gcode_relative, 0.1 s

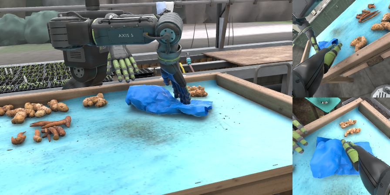R 500 -318 938, -44 -25 -86, 29 87 -41, 29, tips 56 104 74, 27 141 99, 5 154 101, -16 143 99, -40 123 85. L 293 -224 958, 0 0 -100, -74 67 0, 31, tips 55 -102 79, 26 -142 99, 4 -154 102, -17 -143 100, -39 -123 85. Camera 843 -971 1181, -48 82 -31, 87 49 -5

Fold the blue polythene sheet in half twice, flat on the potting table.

T2 G91 G1 X7.6 Y-9.9 Z5.0 A-0.4 B-0.2 C0.0 S30.8
